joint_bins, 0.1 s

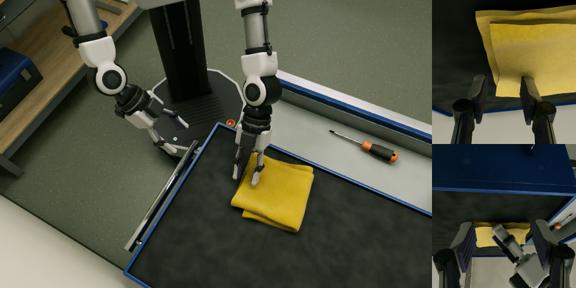R joints 136 -2 98 70 -32 -111, 653 -130 1055, 36 48 -80, -80 60 0, 60. L joints 117 -18 65 55 -20 -74, 780 10 996, 53 -33 -78, 66 74 13, 36. Torso joints 700. Camera 1087 -117 1766, -47 9 -88, 28 96 -5

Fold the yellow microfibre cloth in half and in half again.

128 128 128 128 128 128 160 127 128 128 130 129 126 95 128
